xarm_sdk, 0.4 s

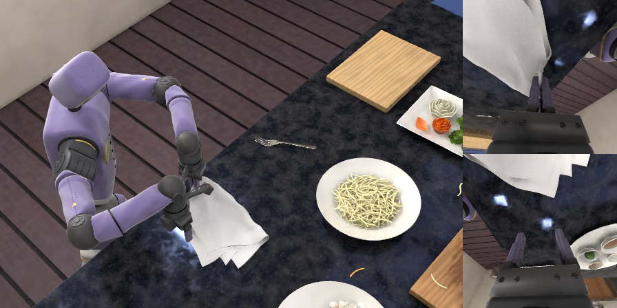R 312 -302 153, -1 0 -100, 71 -71 0, 50. L 339 -108 95, -1 -1 -100, -91 41 1, 2. Camera 503 -1168 1440, -3 66 -75, 100 -3 -6
right.set_servo_cartesian([311.6, -302.2, 153.3, -179.9, 0.5, 44.9])
right.set_gripper_position(622)
left.set_servo_cartesian([338.7, -108.0, 94.7, 179.7, -0.5, -113.9])
left.set_gripper_position(28)

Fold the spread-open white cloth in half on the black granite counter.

right.set_servo_cartesian([311.5, -302.3, 153.4, -179.9, 0.4, 44.9])
left.set_servo_cartesian([365.6, -94.8, 115.7, 179.6, -0.1, -83.9])
left.set_gripper_position(8)
